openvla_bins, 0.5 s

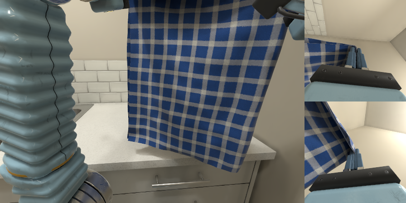R 222 -210 179, 12 -91 39, -14 -40 -90, 3. L -46 -255 275, 30 -58 75, -11 -81 -58, 7. Camera 1201, 0 -96 -29

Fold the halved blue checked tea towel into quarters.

126 136 125 129 125 127 0 128 137 129 128 128 128 18
